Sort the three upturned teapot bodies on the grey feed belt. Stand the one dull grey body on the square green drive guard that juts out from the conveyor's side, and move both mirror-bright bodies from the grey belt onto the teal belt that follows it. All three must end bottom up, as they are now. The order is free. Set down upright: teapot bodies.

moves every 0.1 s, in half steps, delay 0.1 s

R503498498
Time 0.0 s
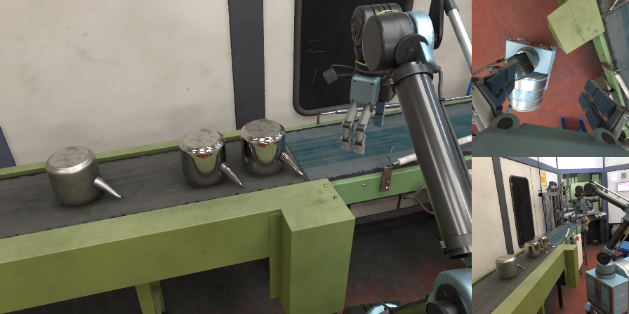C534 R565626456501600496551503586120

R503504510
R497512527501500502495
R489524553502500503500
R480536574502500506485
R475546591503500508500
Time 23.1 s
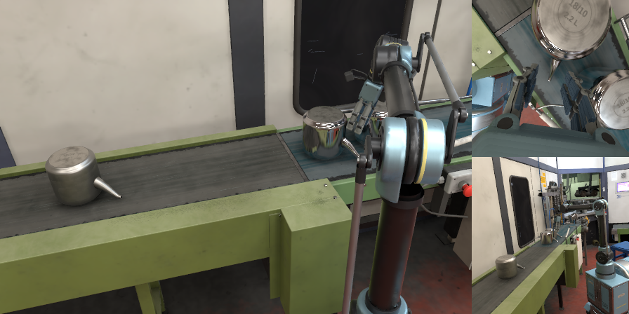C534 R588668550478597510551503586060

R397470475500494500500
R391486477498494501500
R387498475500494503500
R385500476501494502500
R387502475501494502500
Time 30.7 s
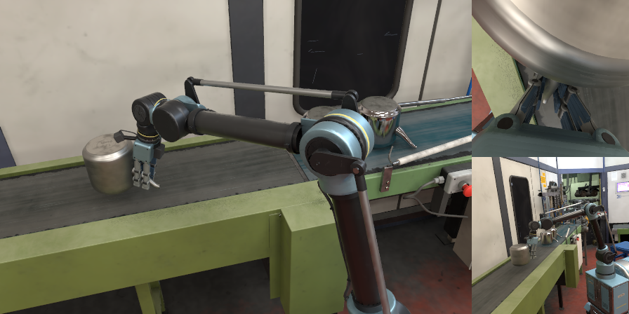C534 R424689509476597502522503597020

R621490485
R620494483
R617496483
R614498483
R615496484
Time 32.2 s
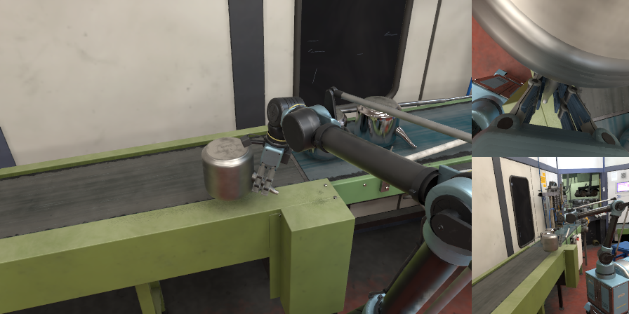C534 R513689496475597502522504597020

R616492486
R615492484
R615494484
R617496483
R620498483
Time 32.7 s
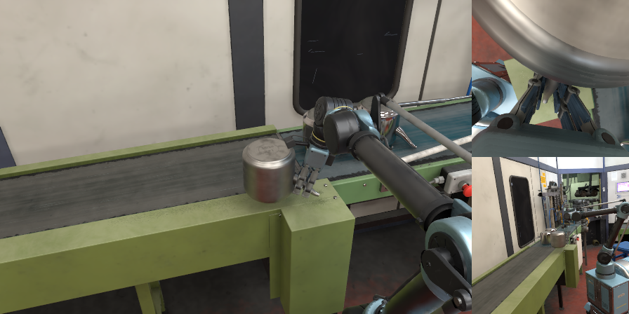C534 R541688492475597502522503597020

R617500483
R609506486
R589518489
R566530491
R538534494
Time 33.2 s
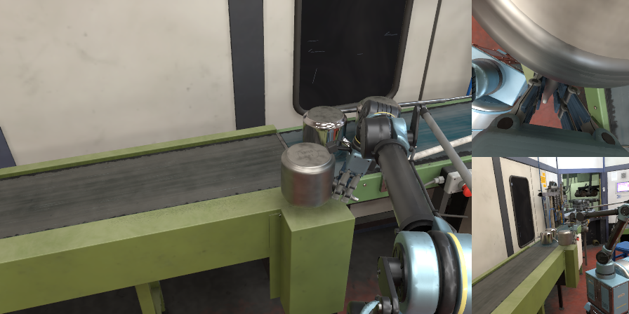C534 R567692488475597503522503597020

R519530499
R508518501
hold
hold
hold
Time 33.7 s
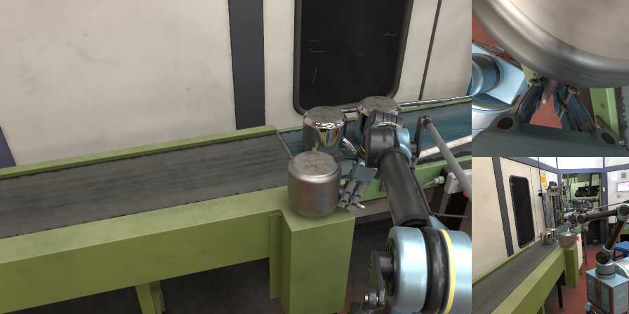C534 R570698487476597502522503597020

R503500500500500500520
hold
hold
hold
hold
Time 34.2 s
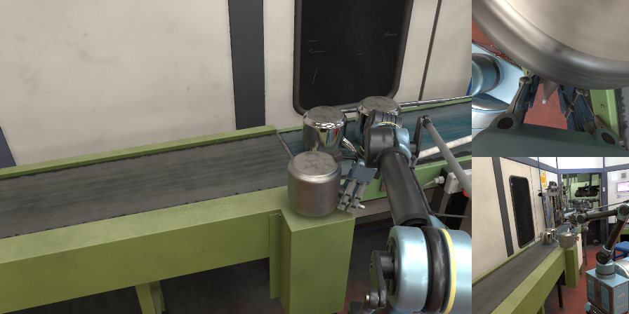C534 R570698488476597502522503597040

hold
R508482497
R514464495
R519444496
R522430496500500500511
R526414495
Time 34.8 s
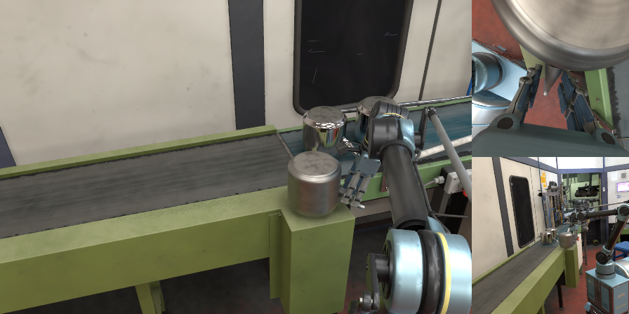C534 R572690487476597502522503597040

R530404493500500500525
R531400495
R530402493500500500518
R528406494
R525414494
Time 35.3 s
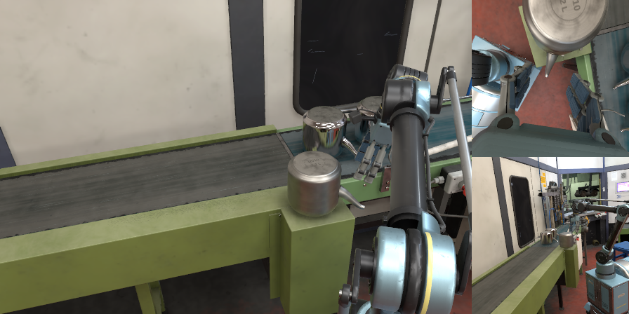C534 R579666485476597503522503597079

R521434495
R516456495
R510478497
hold
hold
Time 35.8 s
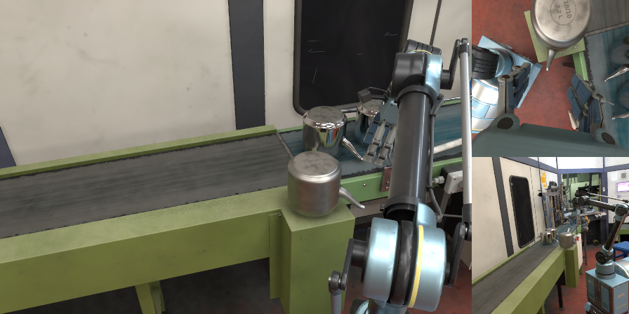C534 R582653485476597503523503597080

hold
hold
hold
hold
hold
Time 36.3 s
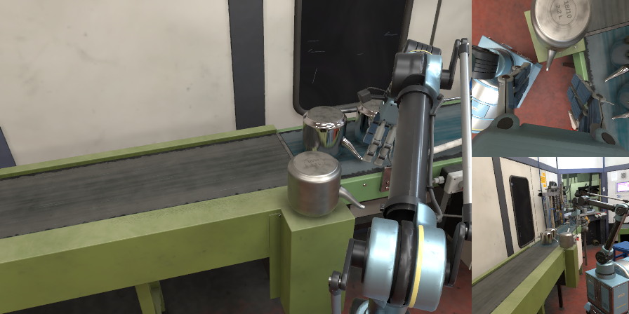C534 R582653485476597503522503597080

hold
hold
hold
hold
hold
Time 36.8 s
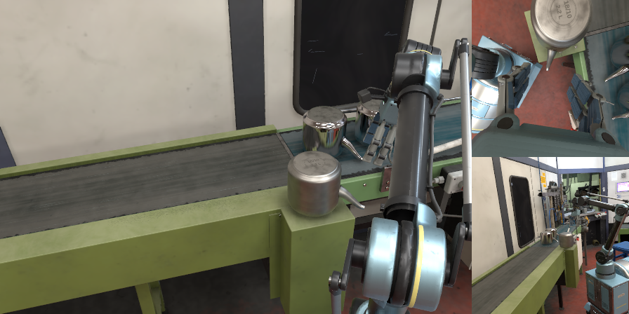C534 R582653485476597503522503597080

done
